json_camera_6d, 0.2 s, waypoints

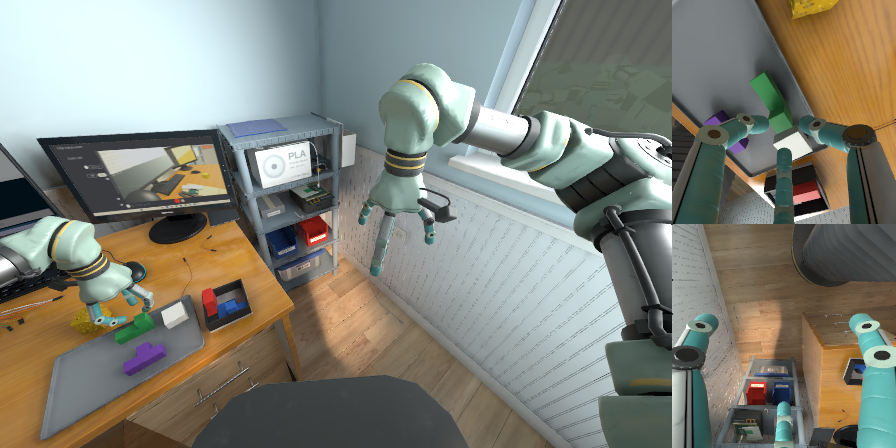R 104 32 442, 0 79 61, -100 4 -5, 142, tips 0 -82 147, 71 41 147, -71 41 147. L -518 216 570, 0 79 62, -61 -49 62, 38, tips 0 27 146, 23 -13 146, -24 -14 147. Base. Camera 612, 0 -79 -62
{"right": {"position": [0.104, 0.032, 0.442], "rotation": [0.063, 0.612, -0.788, -0.998, 0.038, -0.051], "gripper": 0.142, "thumb": [0.000, -0.082, 0.147], "index": [0.071, 0.041, 0.147], "middle": [-0.071, 0.041, 0.147]}, "left": {"position": [-0.518, 0.216, 0.570], "rotation": [-0.791, 0.377, -0.482, -0.612, -0.487, 0.623], "gripper": 0.038, "thumb": [0.000, 0.027, 0.146], "index": [0.023, -0.013, 0.146], "middle": [-0.024, -0.014, 0.147]}, "base": [0.000, 0.000, 0.000]}

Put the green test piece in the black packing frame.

{"right": {"position": [0.105, 0.032, 0.442], "rotation": [0.063, 0.613, -0.787, -0.998, 0.037, -0.052], "gripper": 0.142, "thumb": [0.000, -0.082, 0.147], "index": [0.071, 0.041, 0.147], "middle": [-0.071, 0.041, 0.147]}, "left": {"position": [-0.519, 0.217, 0.571], "rotation": [-0.793, 0.373, -0.481, -0.609, -0.490, 0.624], "gripper": 0.039, "thumb": [0.000, 0.027, 0.146], "index": [0.023, -0.014, 0.146], "middle": [-0.024, -0.013, 0.146]}, "base": [0.000, 0.000, 0.000]}
